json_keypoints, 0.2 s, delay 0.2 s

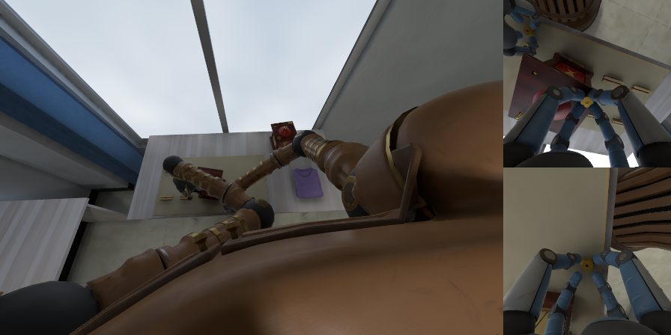R 365 -12 779, 0 0 -100, -44 90 0, 37, tips 0 -28 178, 29 0 179, -1 28 179, -28 1 179. L 506 172 939, 1 0 -100, -71 70 -1, 18, tips 0 18 178, 19 -1 177, 0 -19 177, -19 0 176. Camera 95 -23 1848, 41 -15 -90, -35 -94 0
{"right": {"points": [364.6, -12.0, 899.0, 377.1, -37.6, 779.0, 352.1, 13.8, 779.0], "thumb": [0.0, -28.5, 178.4], "index": [29.0, 0.4, 179.0], "middle": [-0.6, 28.3, 178.6], "ring": [-28.4, 0.5, 179.0]}, "left": {"points": [504.8, 171.8, 1059.3, 492.5, 185.6, 939.2, 519.6, 158.8, 939.5], "thumb": [0.0, 18.5, 178.0], "index": [18.9, -0.9, 177.2], "middle": [-0.5, -19.2, 177.0], "ring": [-18.6, -0.1, 176.4]}}

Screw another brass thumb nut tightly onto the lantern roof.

{"right": {"points": [364.8, -11.7, 895.1, 377.4, -37.4, 775.1, 352.3, 14.1, 775.1], "thumb": [0.0, -28.1, 178.4], "index": [28.9, 0.4, 179.0], "middle": [-0.6, 28.4, 178.6], "ring": [-28.5, 0.5, 178.9]}, "left": {"points": [503.9, 171.8, 1059.7, 497.2, 180.2, 939.6, 513.7, 163.7, 939.8], "thumb": [2.0, 5.5, 169.9], "index": [-8.1, 5.2, 159.2], "middle": [4.9, 4.8, 162.0], "ring": [7.4, -5.8, 159.0]}}
